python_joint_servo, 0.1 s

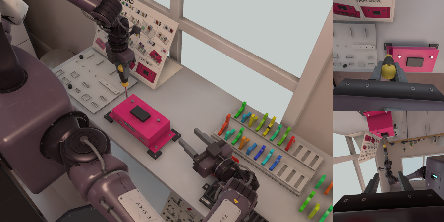R joints 86 100 -116 110 -9 70 54, 374 -269 236, 14 99 -6, -99 14 4, 50. L joints 126 28 -127 111 -61 22 -14, 450 122 191, 0 0 -100, -6 -100 0, 31. Torso joints 820. Base. Camera -76 -599 1038, 46 44 -77, 69 -73 0
right.servo_j([1.498, 1.740, -2.021, 1.918, -0.162, 1.223, 0.937])
right.gripper.move(0.050)
left.servo_j([2.192, 0.480, -2.224, 1.935, -1.063, 0.390, -0.252])
left.gripper.move(0.031)
torso.move(0.820)
base.move(0.000, 0.000, 0.000)

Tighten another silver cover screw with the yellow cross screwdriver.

right.servo_j([1.497, 1.737, -2.024, 1.916, -0.158, 1.223, 0.938])
left.servo_j([2.187, 0.478, -2.229, 1.932, -1.056, 0.379, -0.750])
left.gripper.move(0.000)
torso.move(0.821)
